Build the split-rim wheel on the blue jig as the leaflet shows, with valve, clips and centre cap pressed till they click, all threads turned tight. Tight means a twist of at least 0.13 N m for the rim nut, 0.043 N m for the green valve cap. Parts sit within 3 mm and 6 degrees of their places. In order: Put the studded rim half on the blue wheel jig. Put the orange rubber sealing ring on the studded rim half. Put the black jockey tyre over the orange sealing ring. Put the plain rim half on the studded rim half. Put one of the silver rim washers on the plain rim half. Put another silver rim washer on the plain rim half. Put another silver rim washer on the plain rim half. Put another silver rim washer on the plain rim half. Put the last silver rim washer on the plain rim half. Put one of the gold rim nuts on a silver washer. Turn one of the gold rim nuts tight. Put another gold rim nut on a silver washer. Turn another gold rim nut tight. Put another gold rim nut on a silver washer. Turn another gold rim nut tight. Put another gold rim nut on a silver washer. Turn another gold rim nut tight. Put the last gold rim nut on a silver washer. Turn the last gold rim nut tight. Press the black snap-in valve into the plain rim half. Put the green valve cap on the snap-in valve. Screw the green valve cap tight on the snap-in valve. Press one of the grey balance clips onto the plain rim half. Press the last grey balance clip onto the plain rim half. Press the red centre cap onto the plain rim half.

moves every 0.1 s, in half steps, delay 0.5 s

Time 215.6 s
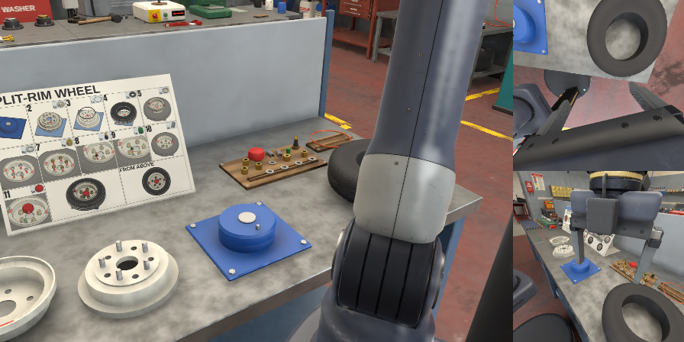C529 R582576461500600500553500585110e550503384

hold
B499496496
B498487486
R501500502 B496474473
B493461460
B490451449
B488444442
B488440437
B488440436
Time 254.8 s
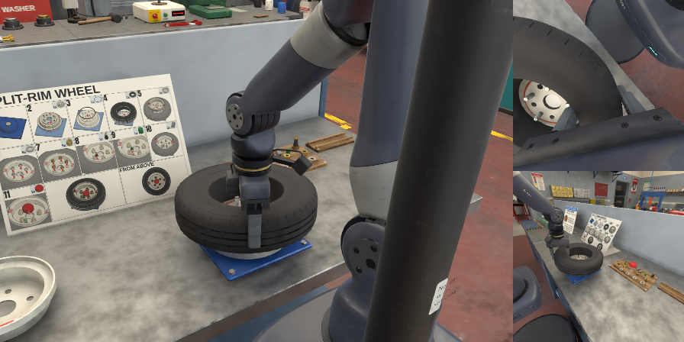C529 R498622415501600497511497401069e535499377

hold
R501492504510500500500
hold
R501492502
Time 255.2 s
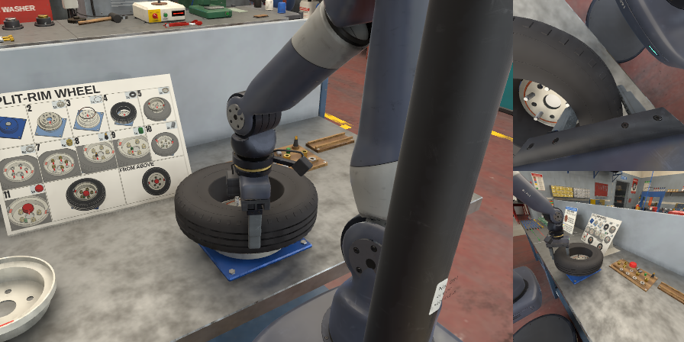C529 R498622415500600498511498401069e535499377

hold
hold
hold
hold
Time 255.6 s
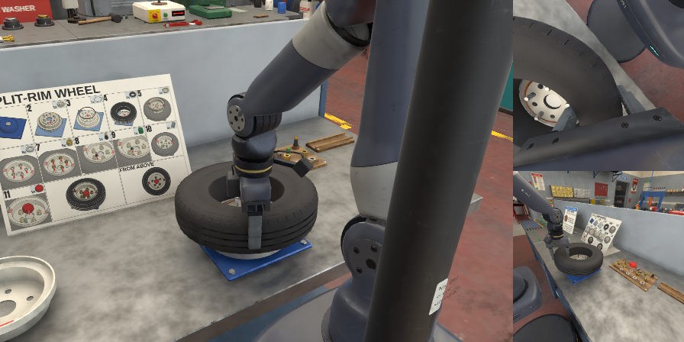C529 R498623415500600499511499401069e535499376

R504492505
R505492506
hold
hold
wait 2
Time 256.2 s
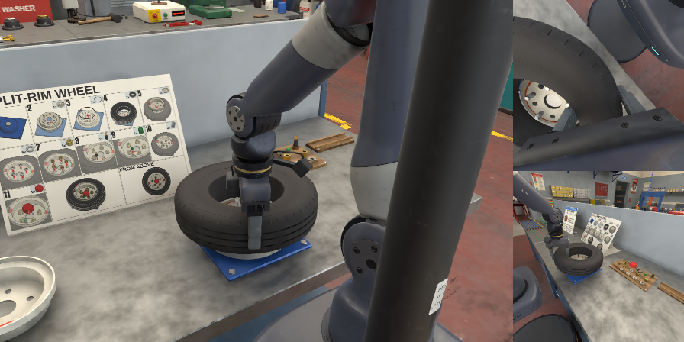C529 R498622415500600499511499401069e536499376

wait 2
R501494502511500502500
R501496502512500503500
R500502500515500504500
R502506499515500504500
R503512498512498503500
R503516500511500502500
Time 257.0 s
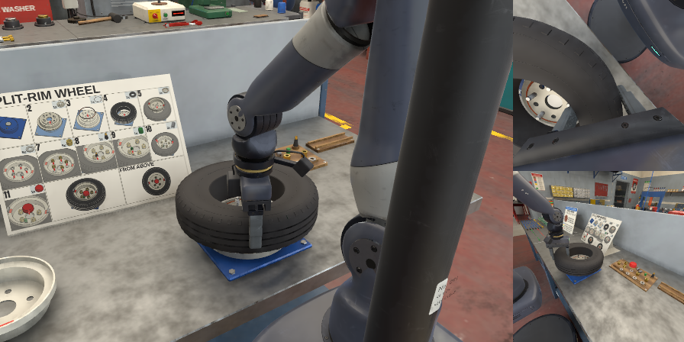C529 R498622415500600499511499401069e536499376

R503518500
R501514502507500502500
R503510500504498502500
R503506500
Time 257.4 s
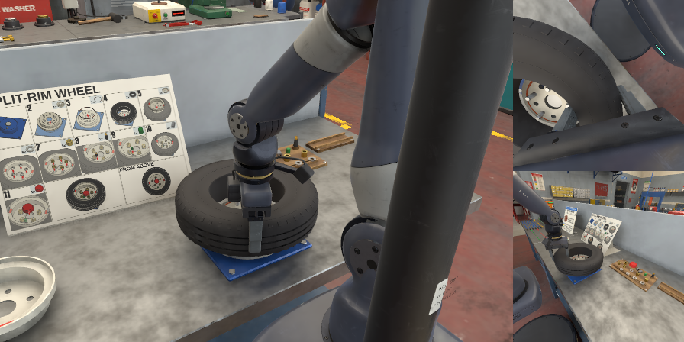C529 R498624415499600504511504401069e535499376

R503502500506500501500
hold
hold
R503502500497500500514
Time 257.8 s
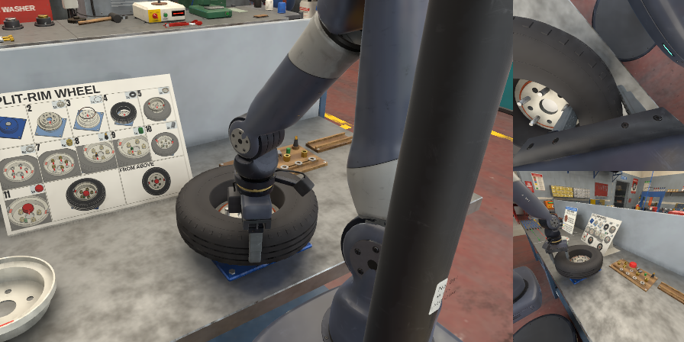C529 R498630415498600506511506401069e532500379

R503502500497500500505
hold
hold
hold
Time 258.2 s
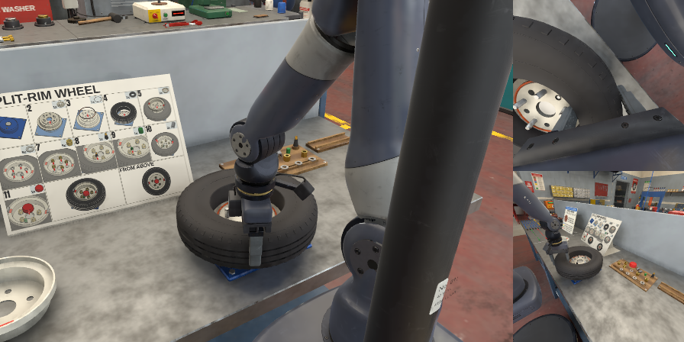C529 R498631414498600505511506401069e530500381

hold
R502476503
R502446503497500500503
R499432498499500498503
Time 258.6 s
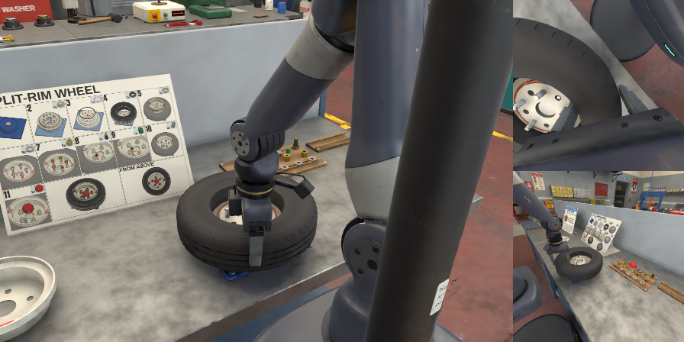C529 R498631414498600504511504401074e530500381

R490438493500498500490
R459456489500494500500
R428478484499492498484
R404490480499490498500
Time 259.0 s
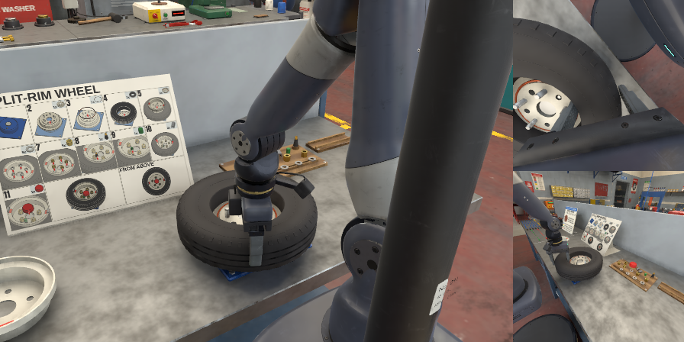C529 R498629415498600505511505401074e532500379

R396496476497488500492
R392496474497486500500
R394496475497486500493
R394496472498488501500
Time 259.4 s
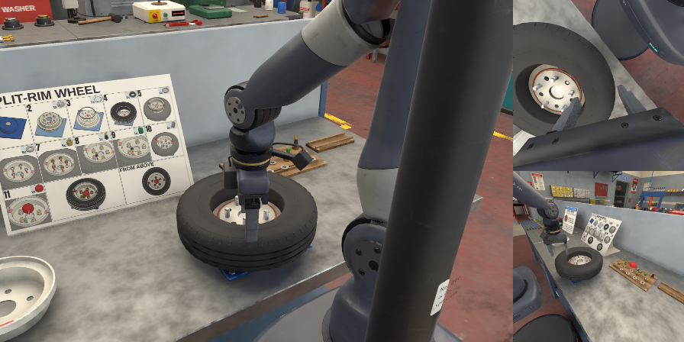C529 R494616414498600505513505401067e540498371

R393498471498488501492
R394500472498488501500
R397504473497488500493
R402506474497488500500
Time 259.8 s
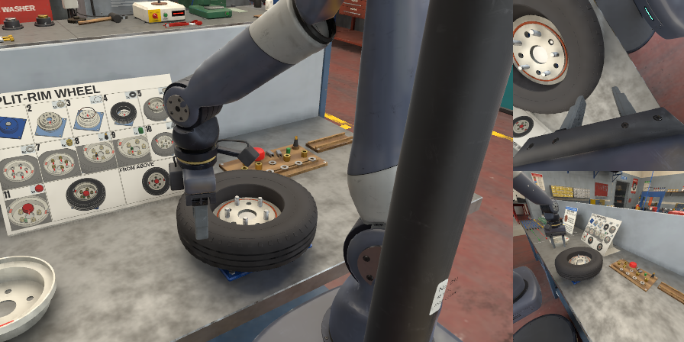C529 R472615409499600503522504403051e528500376

R405506474498488501493
R406506476498488501500
R408506477498488501494
R410508478498488501500
